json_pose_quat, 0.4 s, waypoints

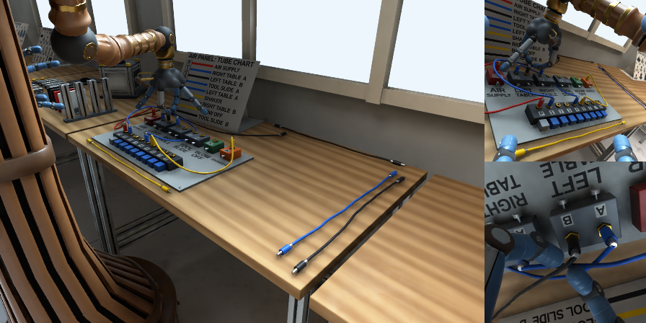R 487 130 81, 0 0 -100, 87 49 0, 12, tips 0 -16 163, 144 0 159, 0 16 163, -146 0 158. L 123 298 244, 84 -55 2, -19 -26 95, 195, tips 0 110 179, 110 0 179, 0 -109 179, -109 0 179. Camera -220 -1006 505, 63 64 -44, 72 -70 0
{"right": {"position": [0.487, 0.130, 0.081], "rotation": [0.001, 0.506, 0.862, 0.002], "gripper": 0.012, "thumb": [0.000, -0.016, 0.163], "index": [0.144, 0.000, 0.159], "middle": [0.000, 0.016, 0.163], "ring": [-0.146, 0.000, 0.158]}, "left": {"position": [0.123, 0.298, 0.244], "rotation": [0.563, 0.663, 0.229, 0.437], "gripper": 0.195, "thumb": [0.000, 0.110, 0.179], "index": [0.110, 0.000, 0.179], "middle": [0.000, -0.109, 0.179], "ring": [-0.109, 0.000, 0.179]}}

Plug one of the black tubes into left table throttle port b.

{"right": {"position": [0.487, 0.130, 0.091], "rotation": [0.000, 0.509, 0.861, -0.001], "index": [0.146, 0.000, 0.157], "middle": [0.000, 0.015, 0.163], "ring": [-0.145, 0.000, 0.158]}, "left": {"rotation": [0.563, 0.664, 0.228, 0.437], "middle": [0.000, -0.110, 0.179], "ring": [-0.110, 0.000, 0.179]}}
